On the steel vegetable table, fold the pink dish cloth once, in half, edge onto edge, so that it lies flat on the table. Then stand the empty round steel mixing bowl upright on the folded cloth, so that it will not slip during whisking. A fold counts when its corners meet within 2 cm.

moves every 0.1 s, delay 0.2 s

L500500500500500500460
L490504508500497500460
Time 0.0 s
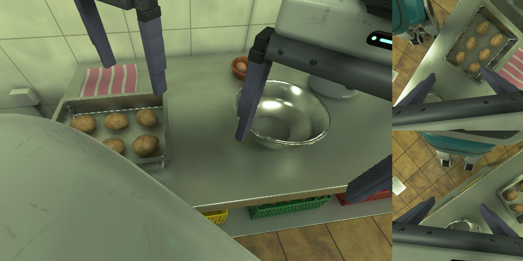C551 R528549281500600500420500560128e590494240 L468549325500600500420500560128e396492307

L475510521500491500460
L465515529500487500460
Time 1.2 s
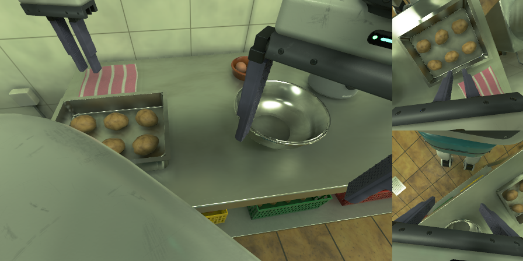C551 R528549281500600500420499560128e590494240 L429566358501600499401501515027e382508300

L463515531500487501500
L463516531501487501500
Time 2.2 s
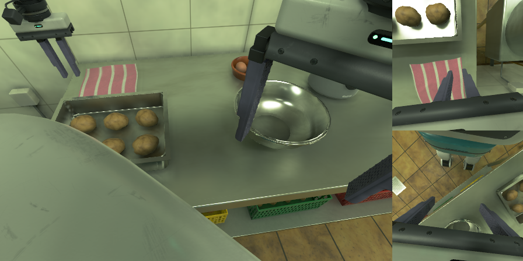C551 R528549281500600500420500560128e590494240 L394591386500600499403500478027e386525311

hold
L500502501
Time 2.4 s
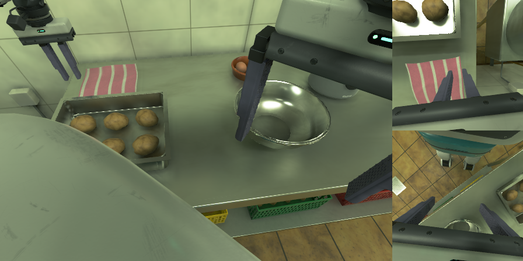C551 R528549281500600500420500560128e590494240 L393592387500600500403500477027e387527312

L497514503500501499500
L495525505
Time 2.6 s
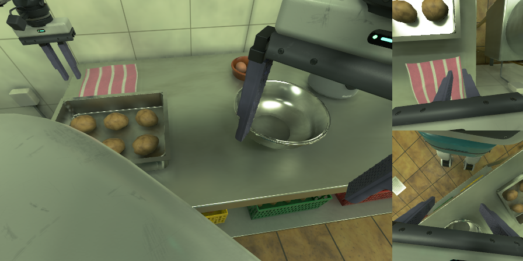C551 R528549281500600500420500560128e590494240 L393592387500600500403500477027e387526312

L494529505500501499500
L495527504
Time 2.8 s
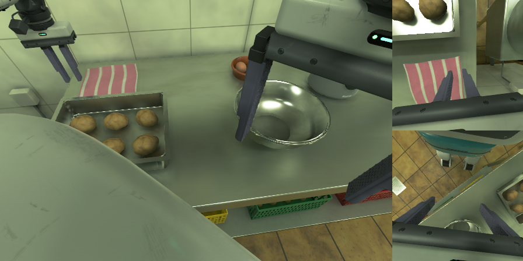C551 R528549281500600500420500560128e589494240 L392596388501600500402501478027e387528312

L497520503501501500500
L499513502
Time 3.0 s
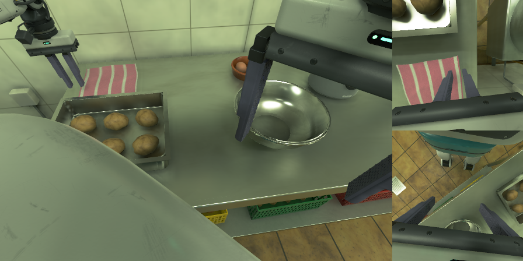C551 R528549281500600500420500560128e590494240 L391602388501600500402501479027e388531313

L499510501
L500510500
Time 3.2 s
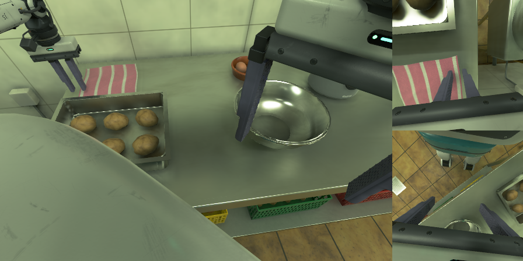C551 R528549281500600500420500560128e590494240 L391606389501600500402501479027e388533314

L500507500
L500502500
